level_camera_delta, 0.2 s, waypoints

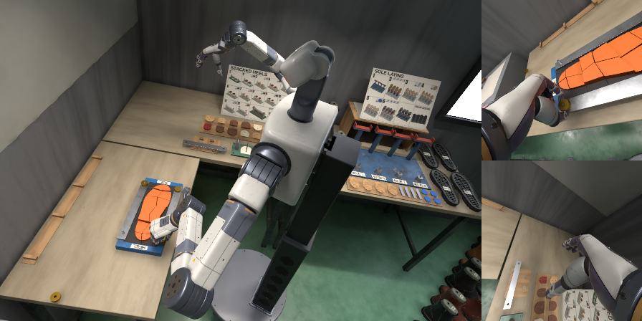R -38 634 1244, 0 100 0, -90 0 44, 96, tips 15 -12 123, 21 106 124, 4 106 125, -13 107 122, -28 104 102. L -135 1013 611, 0 100 0, 99 0 14, 12, tips 11 -27 124, 18 -64 125, 7 -45 70, -10 -42 62, -22 -41 56. Camera 1066, 11 68 73, 99 -16 0

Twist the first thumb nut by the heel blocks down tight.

R500500500 L500500500500500500488t496485498i504513497m500500499r500500500l500500499
